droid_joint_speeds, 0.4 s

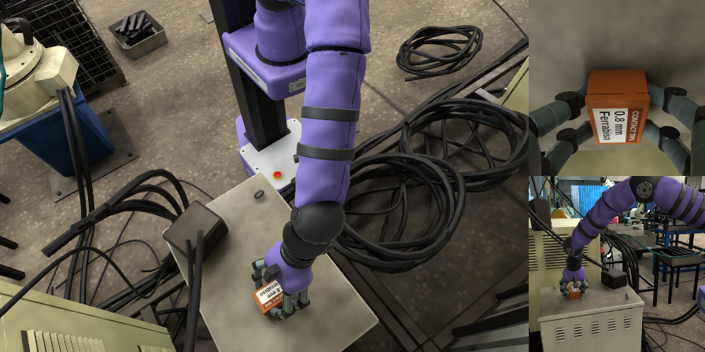R joints 15 58 -22 79 -6 33 -20, 575 -386 25, 0 -42 -91, 100 0 0, 39, tips 18 -27 146, 18 29 146, -18 28 146, -18 -27 146. Torso joints 469. Camera 720 -399 674, -51 19 -84, 53 84 -13

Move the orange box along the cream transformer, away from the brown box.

[0.01, 0.01, 0.01, -0.03, 0.00, 0.03, -0.01, 0.68, 0.000, -0.039, 0.012, 0.000, 0.055, 0.016, 0.000, 0.055, 0.017, 0.000, -0.049, 0.015, 0.000]
